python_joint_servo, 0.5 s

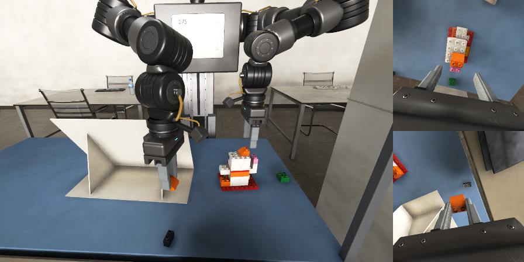R joints 89 -2 -119 49 -67 18 -109, 637 -90 165, 0 0 -100, 96 -28 0, 30. L joints 92 22 -113 115 -68 -8 -90, 437 158 169, 0 0 -100, -100 2 0, 71. Torso joints 857. Base. Camera 996 -26 436, -92 1 -38, 2 100 -2
right.servo_j([1.560, -0.039, -2.069, 0.850, -1.173, 0.314, -1.904])
right.gripper.move(0.030)
left.servo_j([1.607, 0.383, -1.981, 2.010, -1.193, -0.137, -1.568])
left.gripper.move(0.071)
torso.move(0.857)
base.move(0.000, 0.000, 0.000)

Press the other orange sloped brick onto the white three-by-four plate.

right.servo_j([1.560, -0.223, -2.096, 0.725, -1.190, 0.374, -1.894])
right.gripper.move(0.001)
left.servo_j([1.678, 0.610, -2.019, 2.228, -1.214, -0.163, -1.796])
left.gripper.move(0.110)
torso.move(0.855)
